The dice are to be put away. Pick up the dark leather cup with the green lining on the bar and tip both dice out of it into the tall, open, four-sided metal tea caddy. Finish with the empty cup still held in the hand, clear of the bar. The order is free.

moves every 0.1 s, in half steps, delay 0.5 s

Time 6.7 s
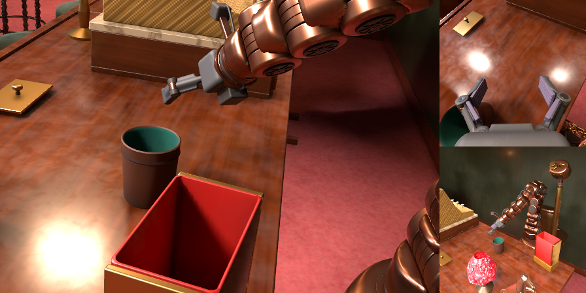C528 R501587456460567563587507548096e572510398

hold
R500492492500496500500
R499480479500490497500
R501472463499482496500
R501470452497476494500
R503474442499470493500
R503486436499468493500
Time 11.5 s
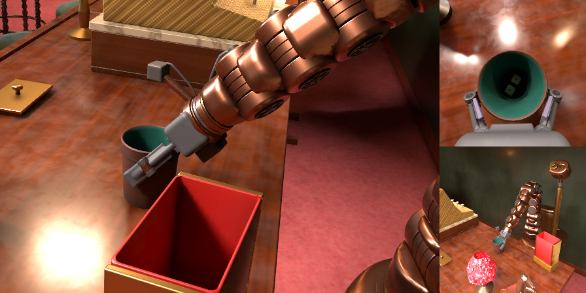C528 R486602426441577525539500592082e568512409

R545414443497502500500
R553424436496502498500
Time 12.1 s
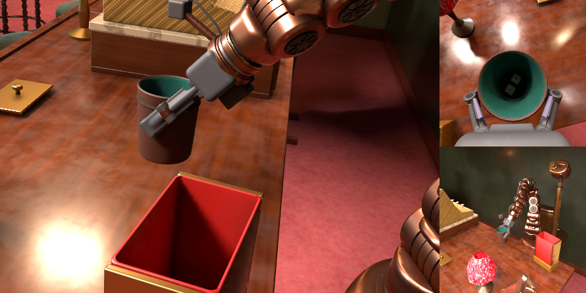C528 R494576417440577523539503592082e586505419

R561468425496500498500
R552476439496500498500
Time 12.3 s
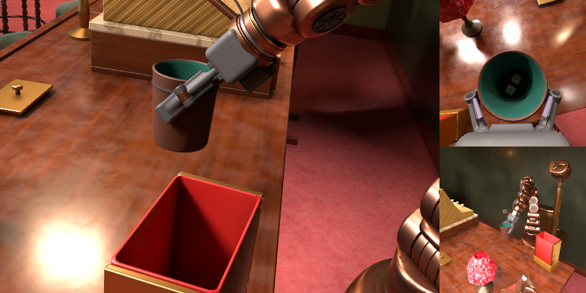C528 R500568410440577522539504592082e592502418

R539482451
R520490472
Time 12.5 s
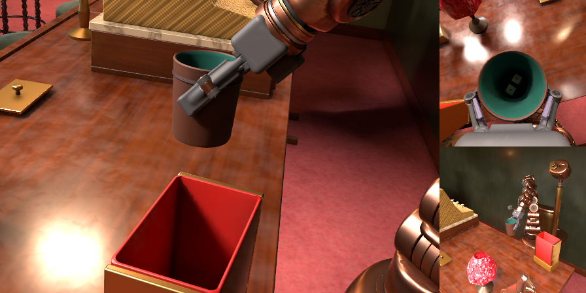C528 R507562402440577521539506592082e597500416

R506496489499500499500
hold
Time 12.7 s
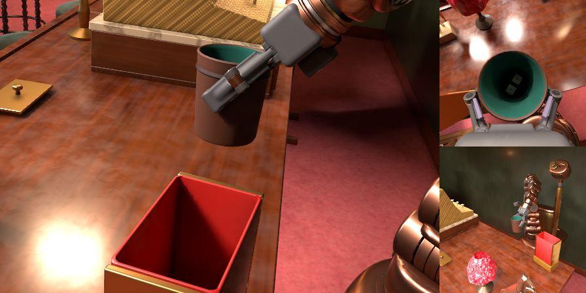C528 R514558394440578520539507592082e602499413

hold
hold
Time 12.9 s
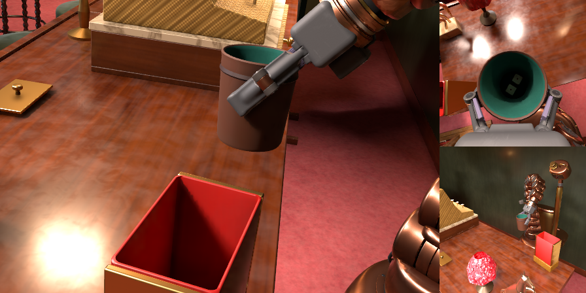C528 R519556388440578519539508592082e604498411

R498498486492500500500
R492494472483502500500
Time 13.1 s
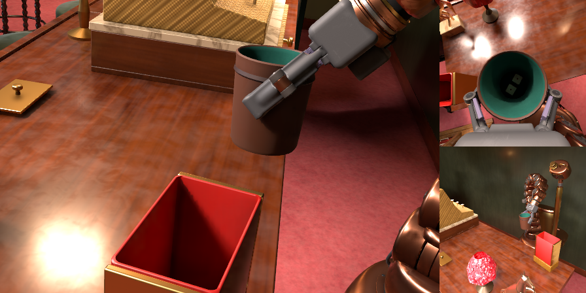C528 R521555386441578519540508592082e605498410

R487488457475502499500
R486482447469502499500
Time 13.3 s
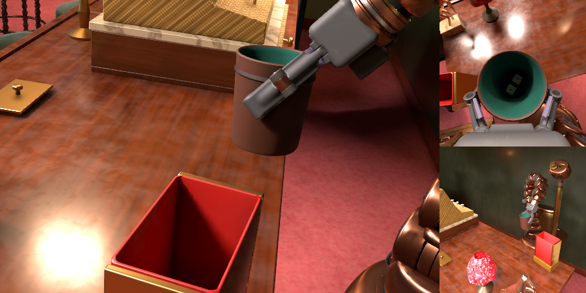C528 R520555386441579518539508592082e604498411

R485472440463504499500
R483464436460504499500
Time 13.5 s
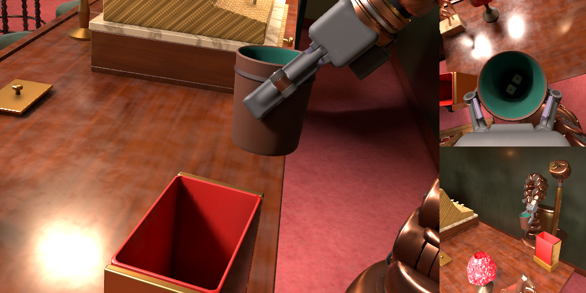C528 R520555386441579518539509591082e604498411

R480462436459504500500
R480466436459502500500
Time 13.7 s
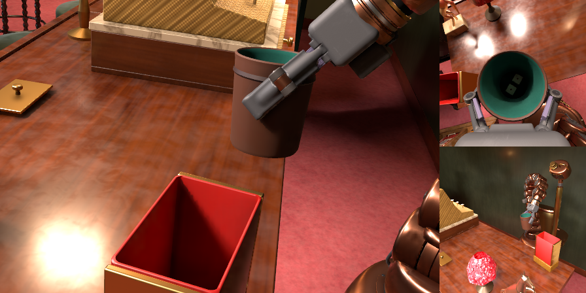C528 R519554382441580513540515590082e602497411

R482472434459502500500
R482478434459504500500
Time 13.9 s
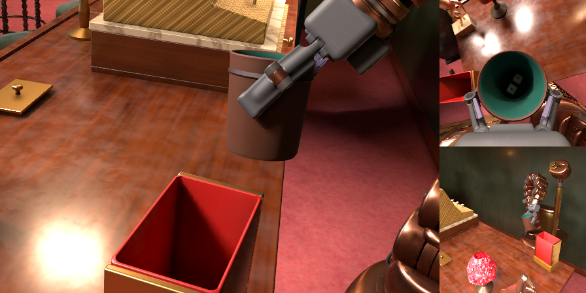C528 R518552376442581504542525587082e599496412

R482488434459504500500
R480492436459502500500
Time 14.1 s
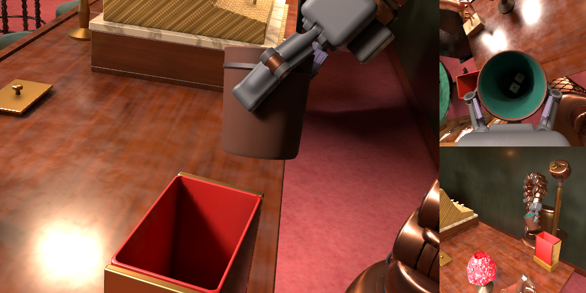C528 R516549369443582493543537582082e596495413

R482496437459502500500
R483498436459504500500
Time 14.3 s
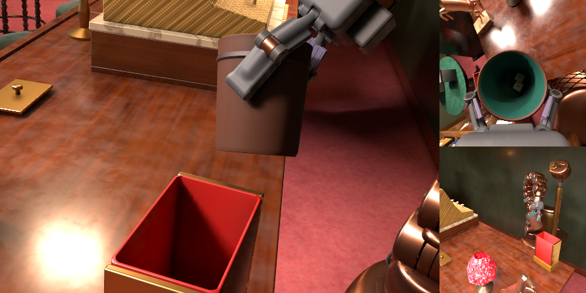C528 R514545362443580482545548575082e593495414

R483502436459504500500
R483506436458502499500
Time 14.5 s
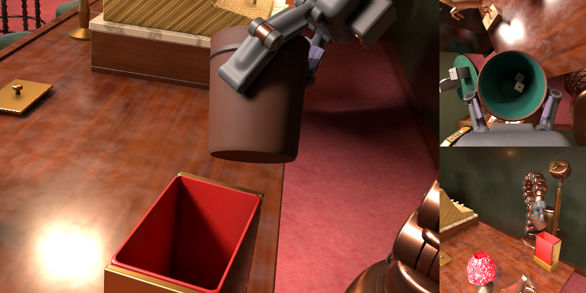C528 R512544355443577472546558567082e591496413

R483506436456502500500
R485504437458502502500
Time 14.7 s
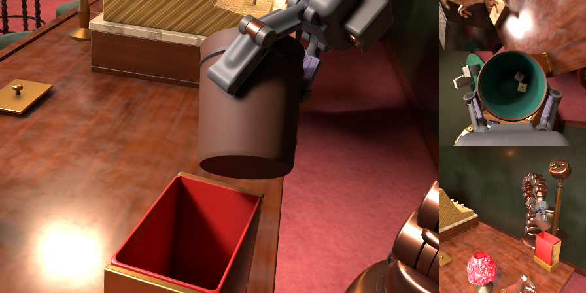C528 R510543349443573462547567558082e589497414

R486502442459502500500
R484498446459502500500
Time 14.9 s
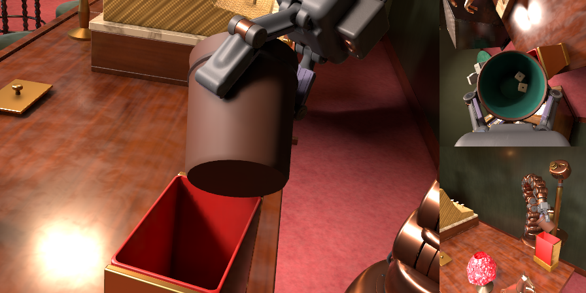C528 R508543341442567453548574546082e587498413

R486496456459502500500
R491496467459502500500
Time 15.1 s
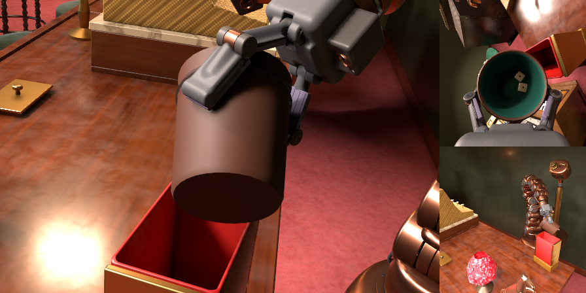C528 R506544335442560445549580534082e584500412

R495492483463500502500
R497492494469500502500
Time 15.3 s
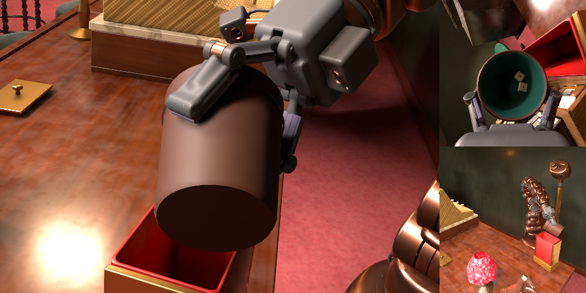C528 R504545328441551437549584522082e581502410

R500490503473500501500
R500486506476500501500
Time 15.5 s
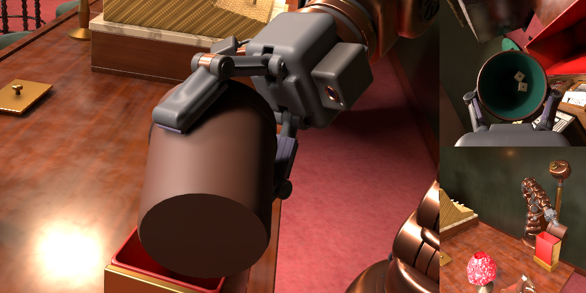C528 R502545322440542431550586509082e578505409

R501486507479500501500
R501488507479500501500
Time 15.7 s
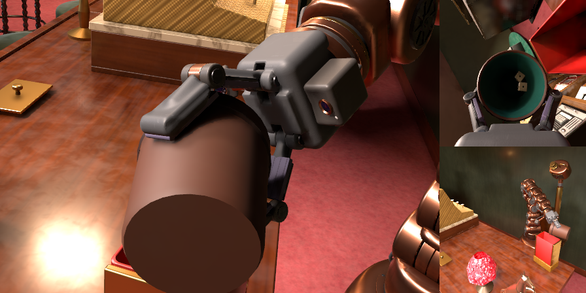C528 R501544319440532427550587496082e575507411

R500486508479500501500
R498480510479500501500
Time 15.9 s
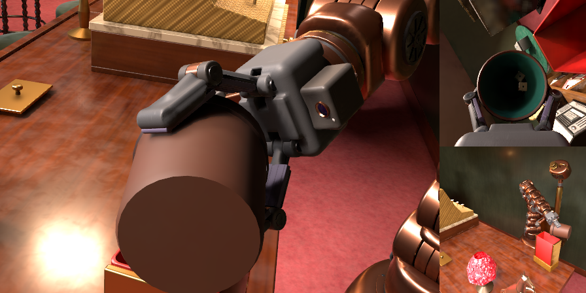C528 R501544319439523424549586487082e573510413

R500480508480498502500
R500480508480498502500e475536529
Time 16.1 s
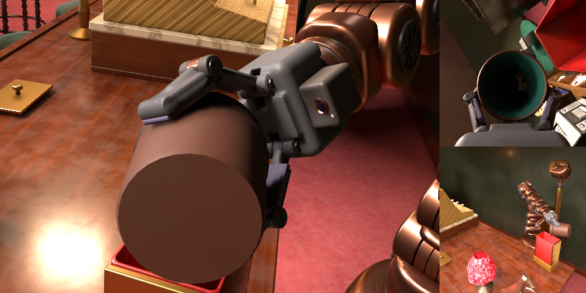C528 R501542320439517422549585480082e572512416

R500484508479500501500e477538528
R503486509479500501500
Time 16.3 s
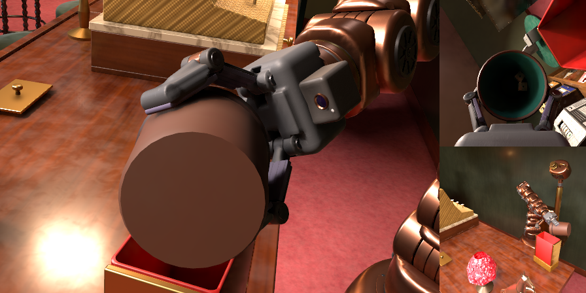C528 R501541320439511421549583473082e570515418

R500486508483500502500
R498488507487498501500
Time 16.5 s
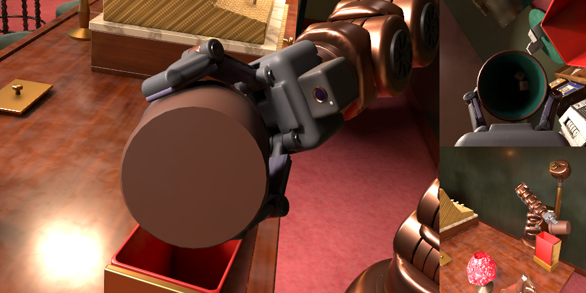C528 R501539321439505421549581467082e568518421

hold
R500498500497500500500
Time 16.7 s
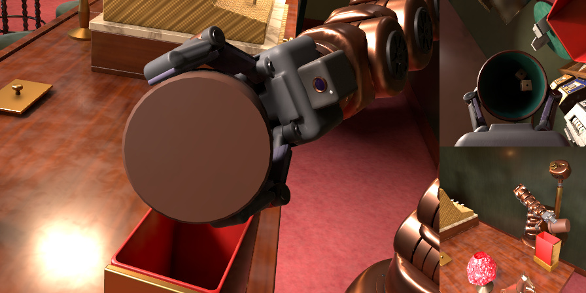C528 R501537322439498420548579462082e566522424

hold
hold
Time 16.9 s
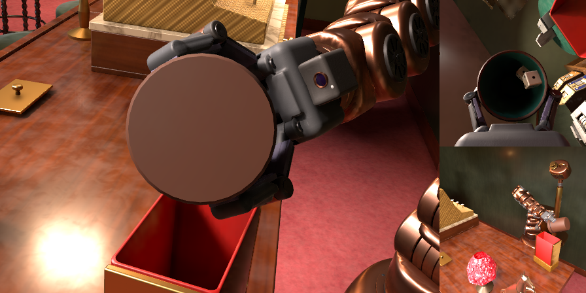C528 R501535323439492421548576456082e564525426

hold
hold
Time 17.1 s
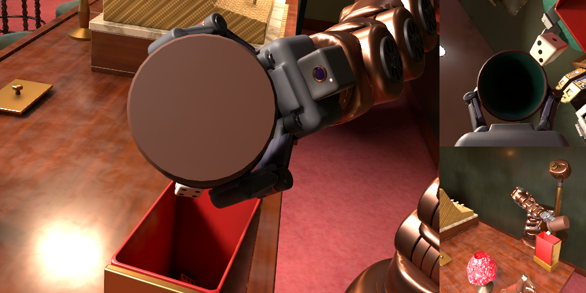C528 R501534324440489421548574453082e563527427

hold
hold
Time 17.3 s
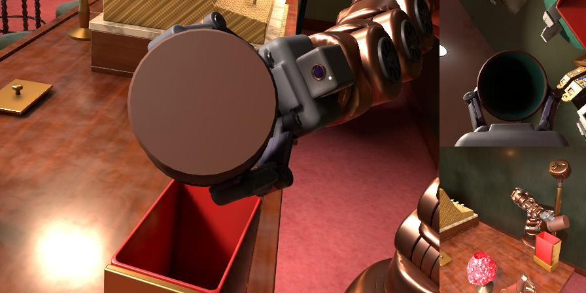C528 R501534324440489421548574453082e563527427

R500502500508500500500
R500502497517500500500
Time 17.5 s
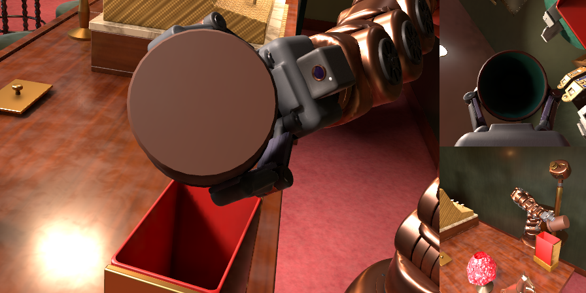C528 R501534324439489421548574453082e563527427

R500500494525498501500
R499500493531500501500
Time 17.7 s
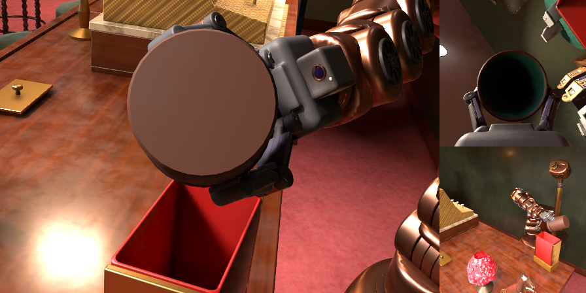C528 R501534324439489421548574453082e563527427

R502502493534500501500
R502500493537500501500
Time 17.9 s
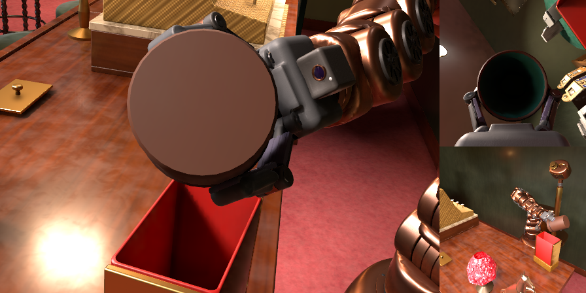C528 R501534324440489421548574453082e564526426

R499498496537500501500
R500500494537500501500
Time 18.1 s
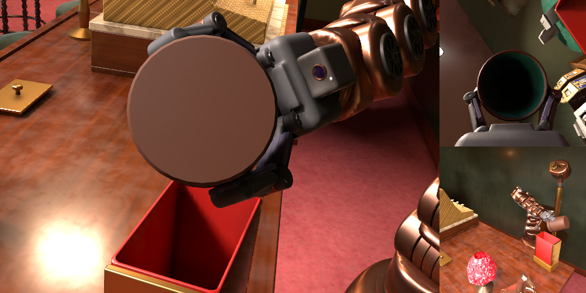C528 R501535323440495420548578459082e566522425

R500500494537498501500
R502502493538498500500
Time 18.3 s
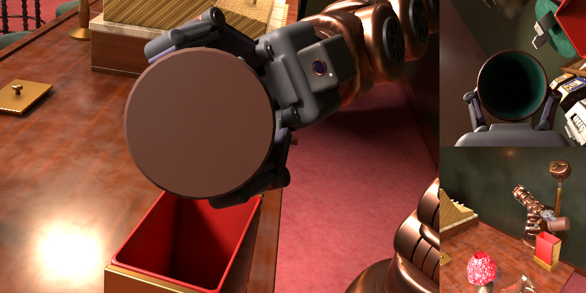C528 R501535322440504420548582469082e570516422

R499500493537500501500
R500502492538500502500
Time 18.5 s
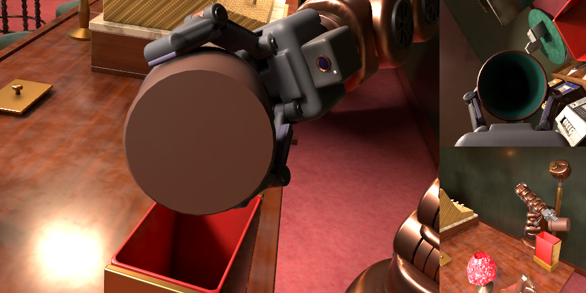C528 R501535322441515421547586481082e573510419

R499502493538500502500
R500502494538500500500
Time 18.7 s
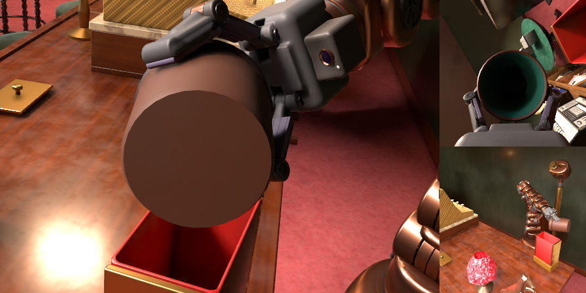C528 R501535321441526423547588493082e575506415

R500502494538500500500
R500502494537498501500
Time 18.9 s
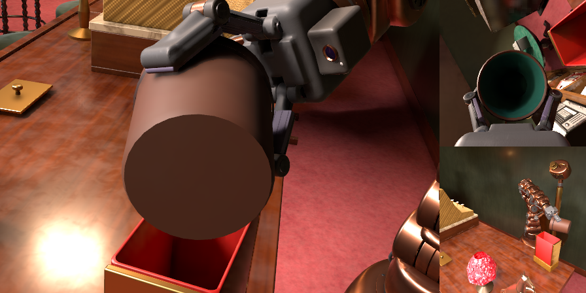C528 R501535320442536427547588506082e576503411

R499504493538498502500
R499502493538500502500
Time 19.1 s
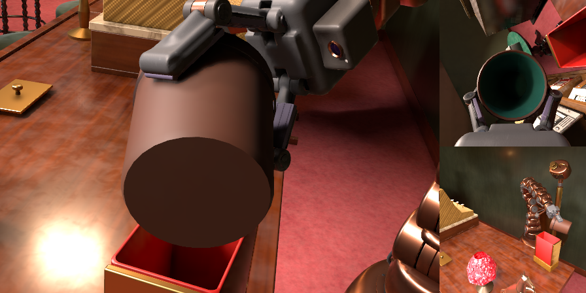C528 R501536319442546432547587518082e577500406

R500502494537500501500
R499500496537500501500
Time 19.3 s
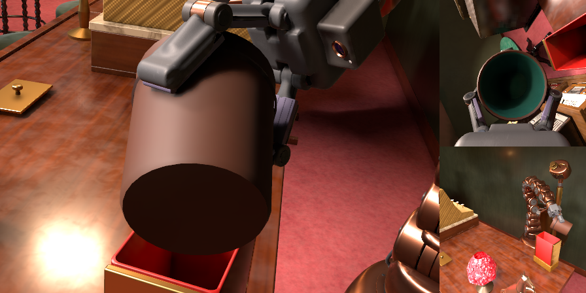C528 R501536319442555439547583530082e577497401

R497504494535498499500
R497500494531498501500
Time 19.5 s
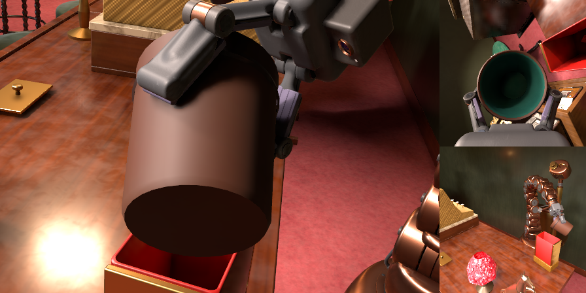C528 R501536318443562447546578542082e577496395

R497502497524500502500
R499502499518500502500
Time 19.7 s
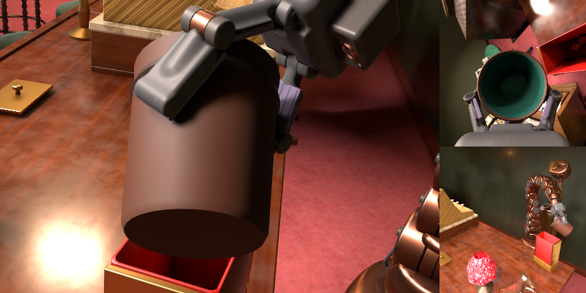C528 R501536317442568455545572552082e577494389

hold
R497500500
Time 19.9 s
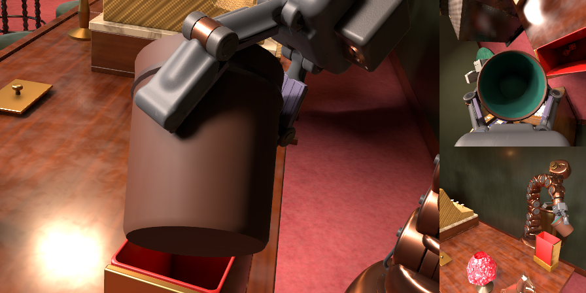C528 R501536317442574464545565561082e577494382

hold
R500500500500500500500
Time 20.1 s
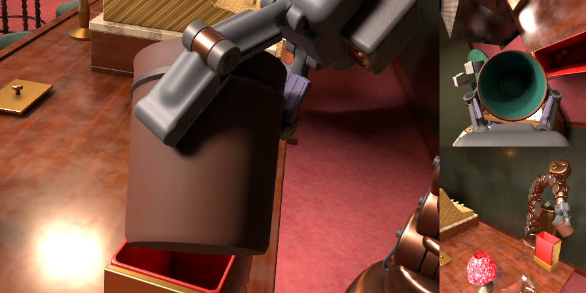C528 R501536316443577472544558568082e577494377

R500500500
hold
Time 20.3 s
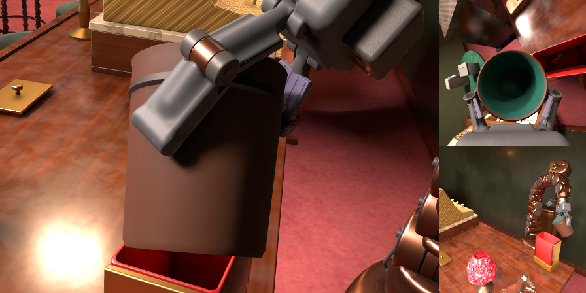C528 R501536316442578477544554572082e577494375

hold
hold
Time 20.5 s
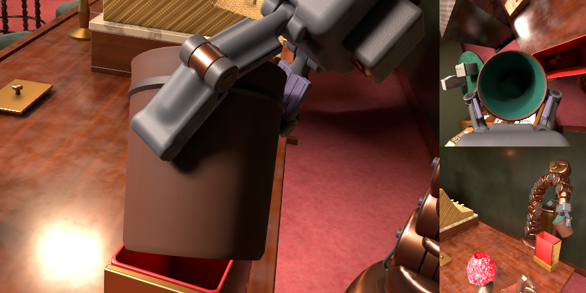C528 R501536316442578477544554572082e576494375

hold
hold
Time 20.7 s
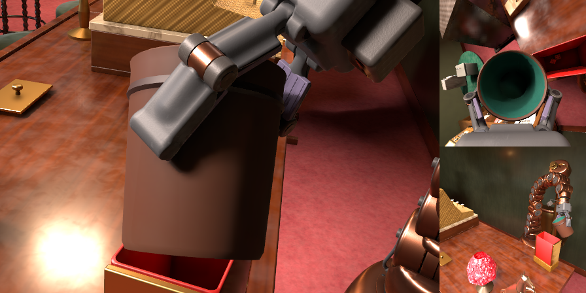C528 R501536316442578477544554572082e577494375

hold
hold
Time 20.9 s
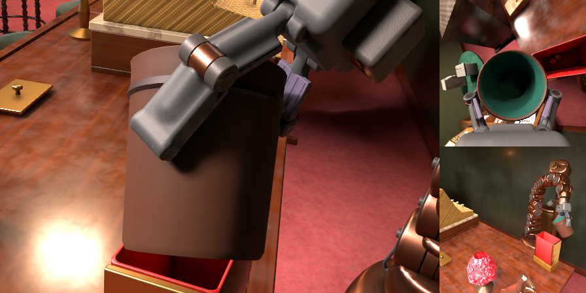C528 R501536316442578477544554572082e576494375

hold
hold
